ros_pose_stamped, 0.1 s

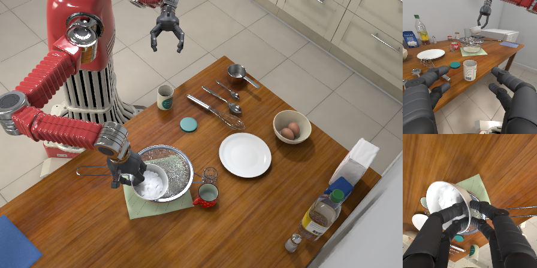R 267 -682 959, 20 7 -98, -97 16 -19, 0, tips 18 -7 146, 18 6 146, -18 5 146, -18 -8 146. L 349 -62 914, 3 -97 -24, -100 -3 0, 78, tips 18 47 146, 18 -47 147, -18 -47 146, -18 47 147. Camera 353 -1305 2120, 9 56 -82, 99 -1 10
right_pose: {position: {x: 0.2672, y: -0.6822, z: 0.9587}, orientation: {x: -0.648, y: 0.754, z: -0.041, w: 0.098}}
right_gripper: {position: 0.0000}
right_thumb: {thumb_x: 0.0181, thumb_y: -0.0071, thumb_z: 0.1457}
right_index: {index_x: 0.0184, index_y: 0.0061, index_z: 0.1458}
right_middle: {middle_x: -0.0184, middle_y: 0.0047, middle_z: 0.1460}
right_ring: {ring_x: -0.0184, ring_y: -0.0077, ring_z: 0.1464}
left_pose: {position: {x: 0.3487, y: -0.0617, z: 0.9139}, orientation: {x: 0.565, y: -0.550, z: 0.441, w: 0.429}}
left_gripper: {position: 0.0784}
left_thumb: {thumb_x: 0.0185, thumb_y: 0.0474, thumb_z: 0.1463}
left_index: {index_x: 0.0184, index_y: -0.0470, index_z: 0.1466}
left_middle: {middle_x: -0.0184, middle_y: -0.0475, middle_z: 0.1465}
left_ring: {ring_x: -0.0184, ring_y: 0.0470, ring_z: 0.1466}

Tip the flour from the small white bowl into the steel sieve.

right_pose: {position: {x: 0.2693, y: -0.6433, z: 0.9651}, orientation: {x: -0.597, y: 0.798, z: 0.006, w: 0.081}}
right_thumb: {thumb_x: 0.0188, thumb_y: 0.0231, thumb_z: 0.1254}
right_index: {index_x: 0.0184, index_y: -0.0349, index_z: 0.1129}
right_middle: {middle_x: -0.0184, middle_y: -0.0380, middle_z: 0.1121}
right_ring: {ring_x: -0.0184, ring_y: 0.0362, ring_z: 0.1115}
left_pose: {position: {x: 0.3489, y: -0.0614, z: 0.9139}, orientation: {x: 0.565, y: -0.549, z: 0.441, w: 0.429}}
left_thumb: {thumb_x: 0.0185, thumb_y: 0.0473, thumb_z: 0.1463}
left_index: {index_x: 0.0184, index_y: -0.0465, index_z: 0.1464}
left_middle: {middle_x: -0.0184, middle_y: -0.0479, middle_z: 0.1465}
left_ring: {ring_x: -0.0184, ring_y: 0.0467, ring_z: 0.1467}
